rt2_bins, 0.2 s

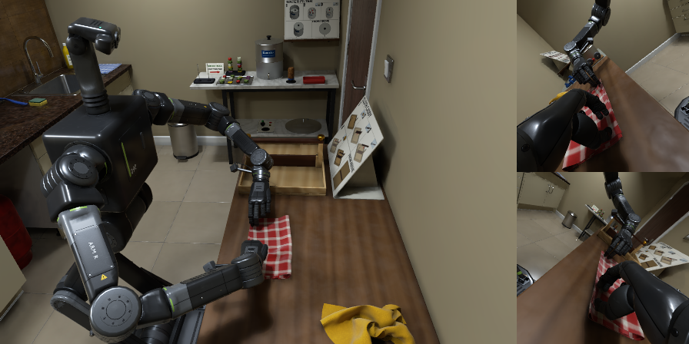R 405 -109 21, -1 32 -95, -4 95 32, 21, tips 15 31 123, 23 67 125, 6 67 125, -10 40 66, -21 39 60. L 398 93 21, 1 -31 -95, -1 95 -31, 23, tips 15 -29 123, 23 -67 126, 6 -67 125, -10 -40 66, -21 -39 60. Base. Camera 545 -855 833, -11 84 -54, 99 11 -4

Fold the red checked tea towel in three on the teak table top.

0 128 125 127 128 128 128 171 128 126 128 128 128 128 128 128 128 128 128 128 128 128 128 128 130 128 128 128 128 174 128 129 129 128 128 128 128 128 128 128 128 128 128 128 128 128 128 128
